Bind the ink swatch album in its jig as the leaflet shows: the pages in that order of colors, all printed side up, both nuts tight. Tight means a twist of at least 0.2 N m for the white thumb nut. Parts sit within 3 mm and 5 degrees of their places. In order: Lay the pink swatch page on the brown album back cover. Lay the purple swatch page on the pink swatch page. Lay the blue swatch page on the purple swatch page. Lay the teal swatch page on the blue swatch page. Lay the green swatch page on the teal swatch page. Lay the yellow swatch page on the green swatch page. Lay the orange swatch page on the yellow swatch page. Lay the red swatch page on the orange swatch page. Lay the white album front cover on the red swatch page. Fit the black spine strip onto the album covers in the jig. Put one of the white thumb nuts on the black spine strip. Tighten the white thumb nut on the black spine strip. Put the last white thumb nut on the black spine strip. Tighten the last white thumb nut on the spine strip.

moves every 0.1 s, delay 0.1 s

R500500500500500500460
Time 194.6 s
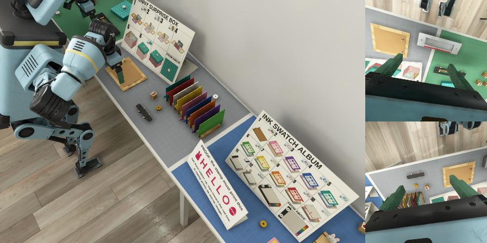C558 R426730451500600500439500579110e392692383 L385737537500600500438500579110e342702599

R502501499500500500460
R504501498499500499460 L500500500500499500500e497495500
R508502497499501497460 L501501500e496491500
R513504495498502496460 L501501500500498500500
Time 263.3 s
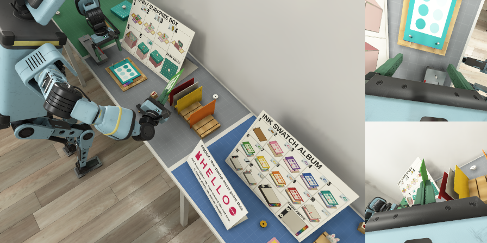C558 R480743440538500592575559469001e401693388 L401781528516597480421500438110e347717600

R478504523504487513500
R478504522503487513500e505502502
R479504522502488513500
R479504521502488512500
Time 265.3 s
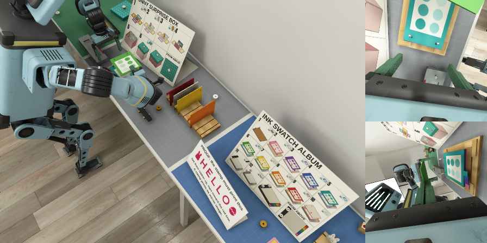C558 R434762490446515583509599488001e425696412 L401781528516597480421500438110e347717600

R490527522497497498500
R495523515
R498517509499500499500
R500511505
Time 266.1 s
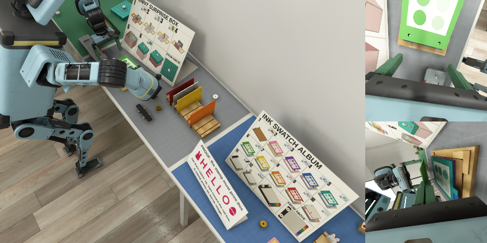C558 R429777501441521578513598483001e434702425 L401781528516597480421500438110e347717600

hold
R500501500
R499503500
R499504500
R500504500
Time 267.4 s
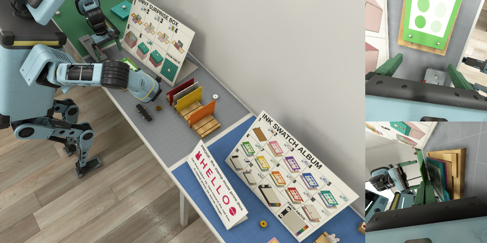C558 R429782501441521578513598483001e435705426 L401781528516597480421500438110e347717600

R500500500
hold
R500500500500500500531
hold
hold
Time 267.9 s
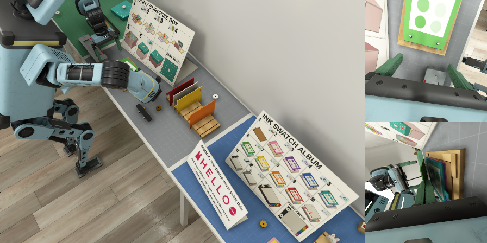C558 R429782501441521578513598483008e435705426 L401781528516597480421500438110e346717600

hold
hold
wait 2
R501500498499502499500
R502500496497503498500
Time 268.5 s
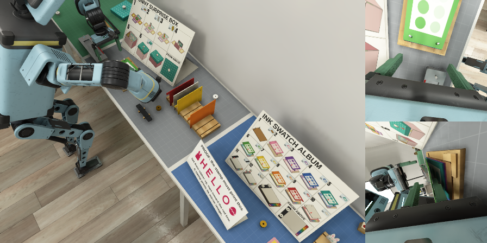C558 R429782501441521578513598483032e435705426 L401781528516597480421500438110e347717600

R504500493495505497500
R505500490493506496500
R507500487492506495500
R507500485493506495500
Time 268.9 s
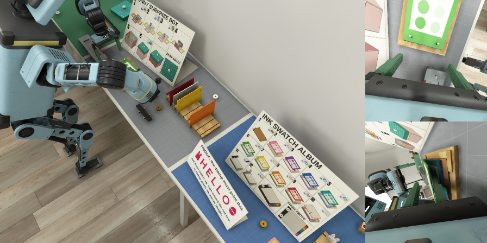C558 R431782498448529580515596476032e432701423 L401781528516597480421500438110e346717600

R508500484494505496500
R508500485496503498500
R506499488498501499500
R504500492
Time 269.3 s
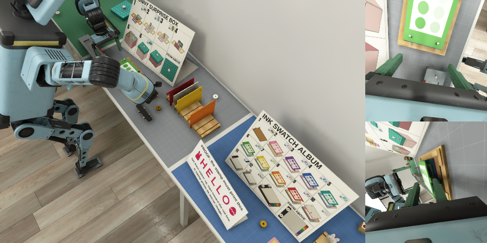C558 R434782492455538581518592466032e429695420 L401781528516597480421500438110e346717600

R502500496
hold
hold
R500496497500503500486
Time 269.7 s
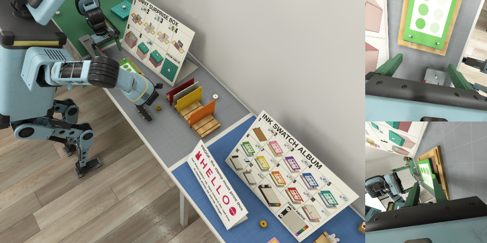C558 R435781489456539581519592466032e428694420 L401781528516597480421500438110e346717600

R500493494500506500500
R500490492500509500500
R500488491500511500500e483489481
R504485486501514500500
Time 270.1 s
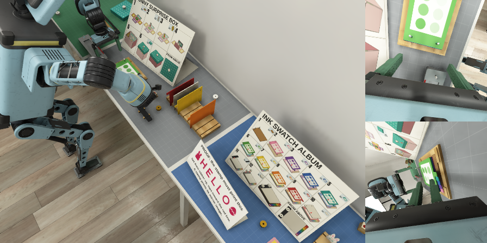C558 R435779487462539584516592464018e425691416 L401781528516597480421500438110e347717600

R508483480502516501500
R512484476504518501500
R514486475505518501500
R517488474507517500500
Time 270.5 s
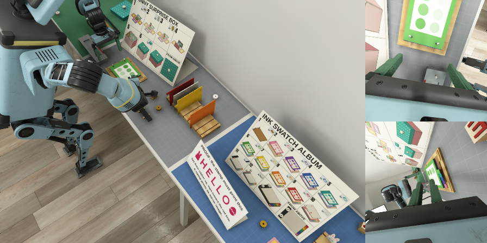C558 R438772479483536592507593464018e415686407 L401781528516597479421500438110e346717600

R519490473508516499500
R520492472508515496500
R520494473508514492500
R520496475508512489500
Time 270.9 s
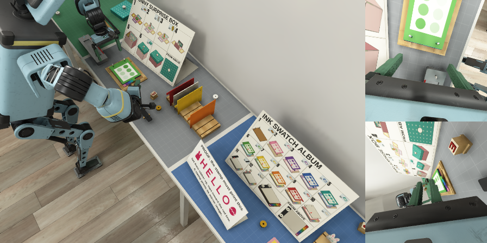C558 R446767468506526596501596474018e408686399 L401781528516597480421500438110e346717600

R519498476507511487500
R518499478504511486500
R517499480503510485500
R516500482502509484500
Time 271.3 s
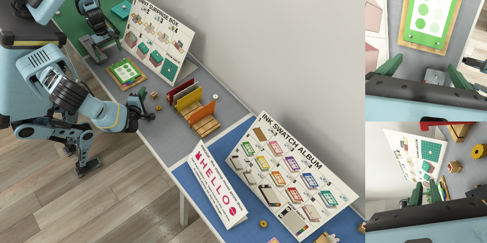C558 R454766457527514595515597482018e404691392 L401781528516597480421500438110e346717600

R515502483500509484500
R515502484498509484500
R514502485497509484500
R513503486496508485500
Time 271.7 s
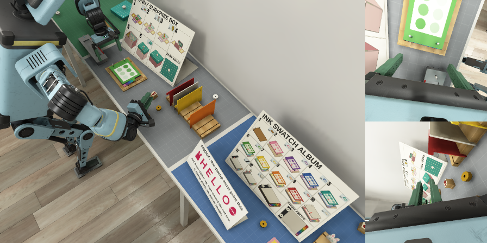C558 R461767450541505591536591479018e403696388 L401781528516597480421500438110e346717600

R512503487495508485500
R512503488494508485500
R511504489493508485500
R511505490491508486500
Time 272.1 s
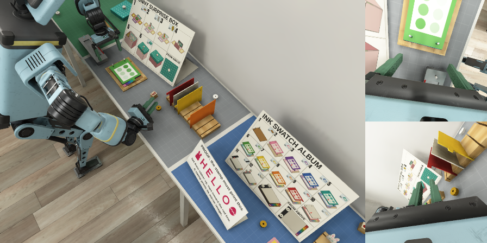C558 R466768444553501585552579467018e402700385 L401781528516597480421500438110e346717600

R510505490490508487500
R510505491490508487500
R509505492490507487500
R509505493489507487500
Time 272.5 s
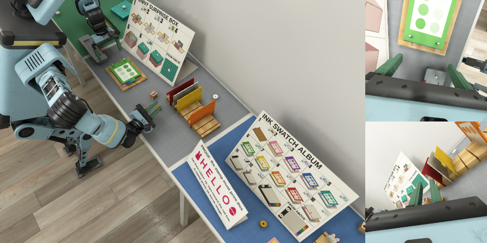C558 R471770440562500578562561451018e402702384 L401781528516597480421500438110e346717600

R509505493488507487500
R509505494488507487500e498507496
R509505494488507488500
R509506495488507488500
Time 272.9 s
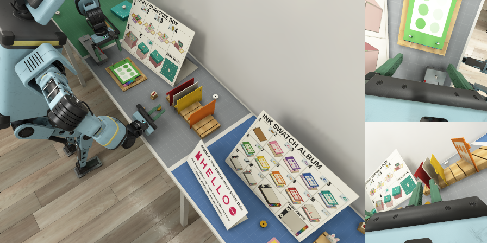C558 R474772437570500572566539435018e402704383 L401781528516597480421500438110e347717600

R509506496488507489500
R509506497487507489500
R511506499487507490500
R518506506490505492500
